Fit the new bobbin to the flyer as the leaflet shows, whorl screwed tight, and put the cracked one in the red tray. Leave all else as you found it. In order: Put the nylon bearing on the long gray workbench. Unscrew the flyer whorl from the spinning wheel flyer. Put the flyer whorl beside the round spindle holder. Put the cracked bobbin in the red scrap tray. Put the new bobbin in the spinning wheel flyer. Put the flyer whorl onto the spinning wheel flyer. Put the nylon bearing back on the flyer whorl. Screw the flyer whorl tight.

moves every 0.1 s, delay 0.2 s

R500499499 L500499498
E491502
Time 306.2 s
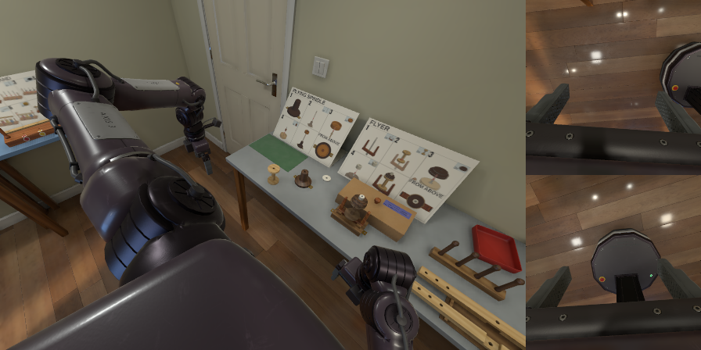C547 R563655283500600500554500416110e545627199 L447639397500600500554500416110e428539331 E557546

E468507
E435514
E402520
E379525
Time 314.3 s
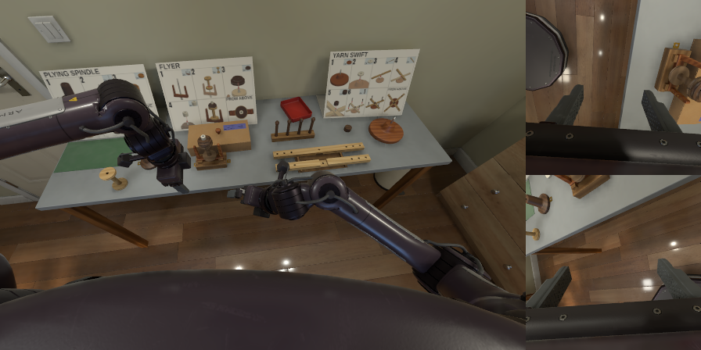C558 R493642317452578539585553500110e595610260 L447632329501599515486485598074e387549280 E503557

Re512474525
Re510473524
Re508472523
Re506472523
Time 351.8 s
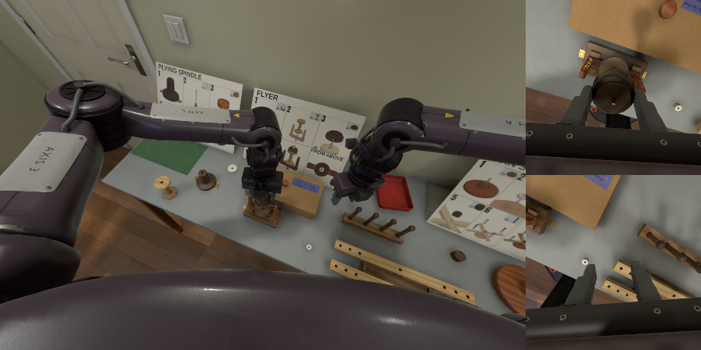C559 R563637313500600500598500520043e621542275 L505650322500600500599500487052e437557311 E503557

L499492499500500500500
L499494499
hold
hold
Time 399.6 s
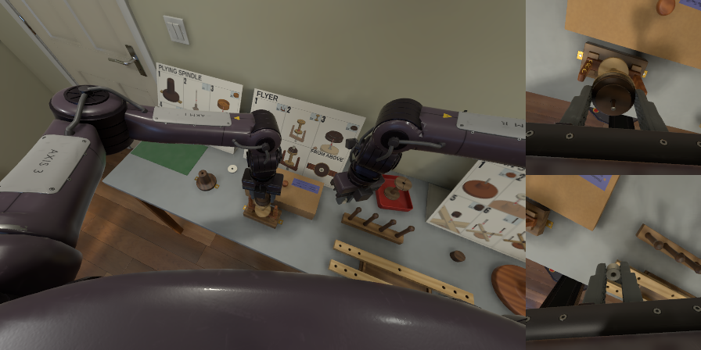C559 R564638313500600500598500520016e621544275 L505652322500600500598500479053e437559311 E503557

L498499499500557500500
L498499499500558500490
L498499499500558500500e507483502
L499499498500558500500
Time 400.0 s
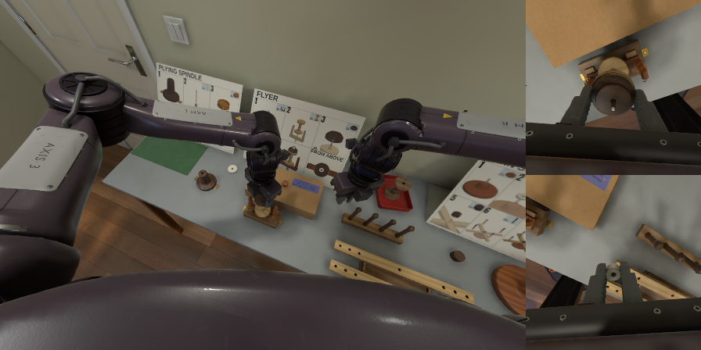C559 R564638313500600500598500520016e621544275 L505653322500600500555500416052e438554312 E503557

L499499498500558500500
L499499499500558500500e510483500
L499499499500557500500
L499499499500557500500
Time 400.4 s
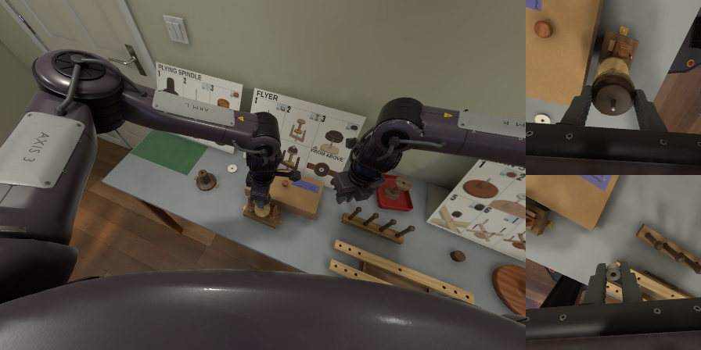C559 R564638313500600500598500520016e621544275 L505652322500600500469500405052e441546312 E503557

L499500499500558500500e512483499
L499500500500558500500
L499499500500557500500
L499499499500558500500
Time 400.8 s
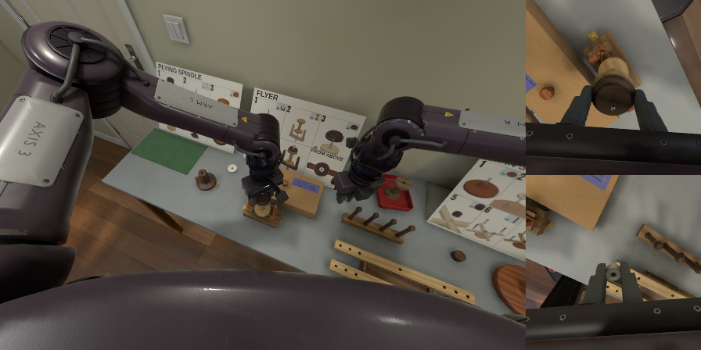C559 R564638313500600500598500520016e621544275 L505652322500600500407500464052e445538312 E503557

L499499499500558499500e507493498
R499499499 L500500499500558499500e502500500
L500500499501558500500e500503501
L499500499501558500500e501502500
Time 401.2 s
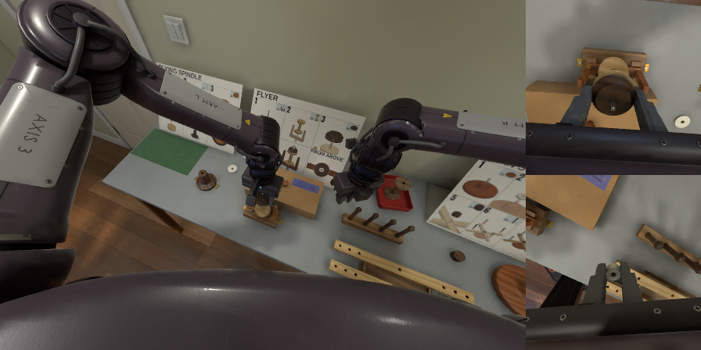C559 R564638313500600500598500520016e621544275 L505652322500600499413500550052e450533311 E503557

L499500499500557499500e501500500
L499500499500557500500e500501500
L499500499500558500500e499504501
L499500499500558500500e502500500
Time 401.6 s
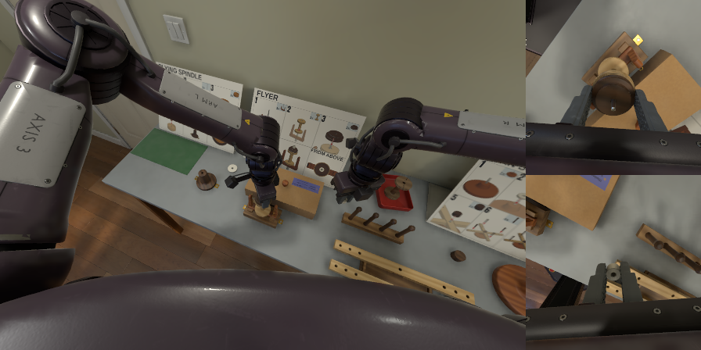C559 R564638313500600500598500520016e621544275 L505652322500600500484500599052e450533311 E503557

L499500499500558500500e503499500
L499500499500556500514
L499500499500547500500
L499500499500537500500
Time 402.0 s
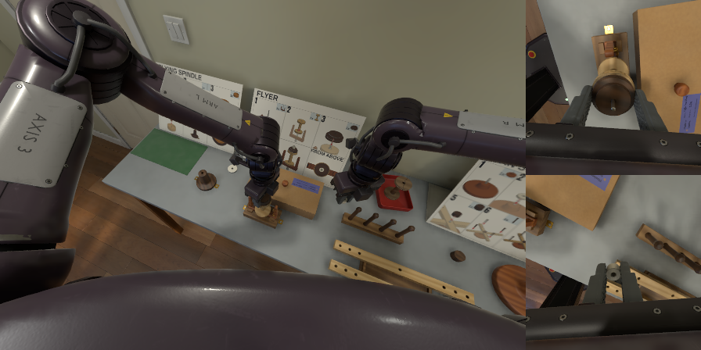C559 R564638313500600500598500520016e621544275 L505652322500600500567500575052e450532311 E503557

L499500499500521500500
hold
hold
hold
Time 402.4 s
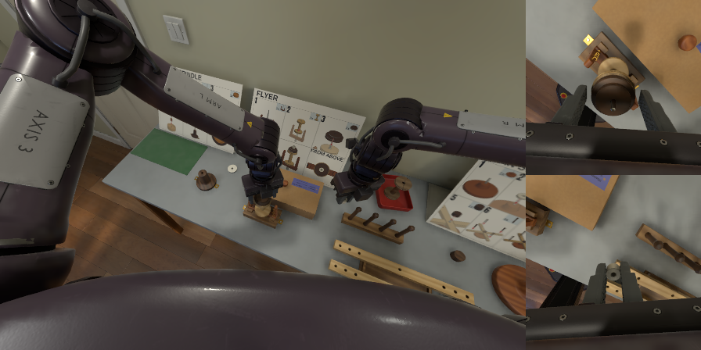C559 R564638313500600500598500520016e621544275 L504653322500600500596500528066e453529310 E503557

hold
hold
L499499499500487500500
L499499499500472500500
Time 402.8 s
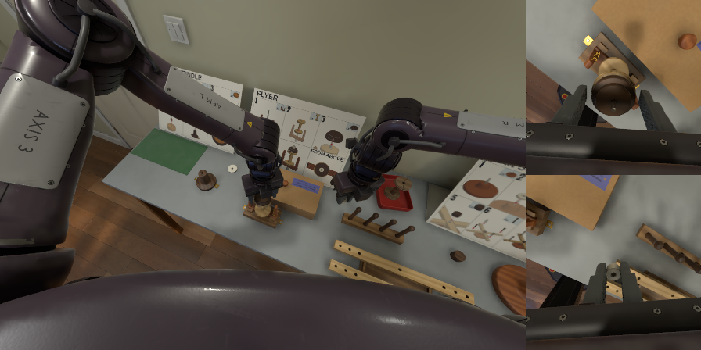C559 R564638313500600500598500520016e621544275 L504653322500600500596500528066e454529309 E503557

L498499499500459500500
L498499499500451500500
L499500499500448500500
L499500499501448500500
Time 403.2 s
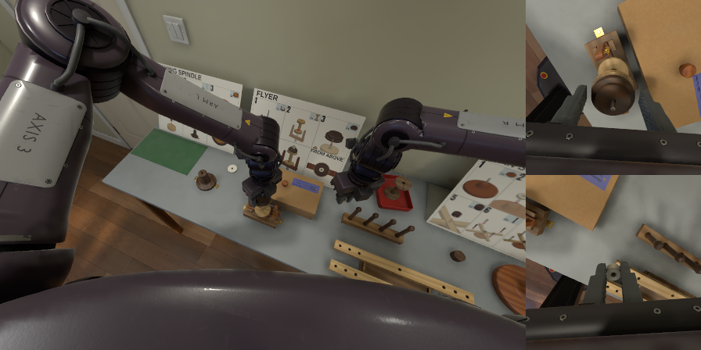C559 R564638313500600500598500520016e621544275 L504652322500600500572500570066e450532311 E503557

L499500499501447500500
L500500499500447500500
L499500499500447500500
L499499499500448500500
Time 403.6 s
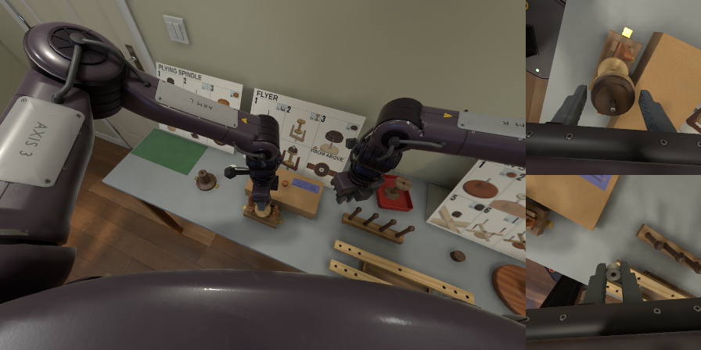C559 R564638313500600500598500520016e621544275 L504652322500600500509500600066e445540312 E503557

L499499499500448500500
L499500498501447500500e495513500
L498500498501447500500
L499499499500448500500
